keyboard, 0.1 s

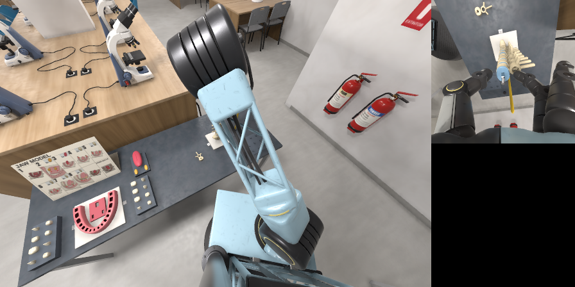R 22 636 677, -1 100 -1, -24 1 97, 43, tips 0 -34 176, 30 112 168, 0 32 178, -30 109 169. Camera 997, 0 84 54, 100 0 0

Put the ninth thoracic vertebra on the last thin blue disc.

> z6 ring 0 4 -4
